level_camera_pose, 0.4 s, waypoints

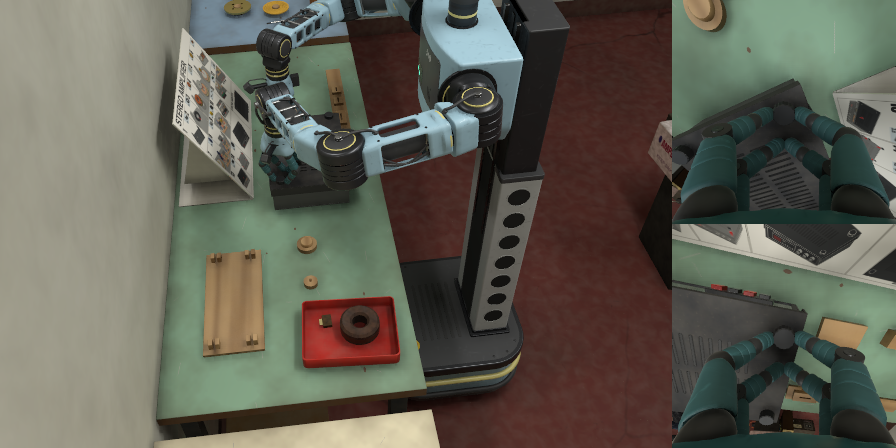R -186 1112 1446, 0 100 0, -30 0 95, 18, tips 18 -17 131, 19 18 131, -19 7 127, -19 -7 127. L -174 1113 1223, 0 100 0, -95 0 32, 19, tips 19 17 131, 19 -18 130, -19 -6 127, -19 8 128. Base. Camera 2030, -3 73 68, 100 4 0
R453778612500600500470500595018t500500500i500500500m500500500r500500500 L457778556500600500405500532019t500500500i500500500m500500500r500500500 B500500500

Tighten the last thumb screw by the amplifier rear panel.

R454778609500600500527500596005t500509497i500487495m500498499r500502499 L459778554500600500440500580004t500492497i501508498m500499501r500501501
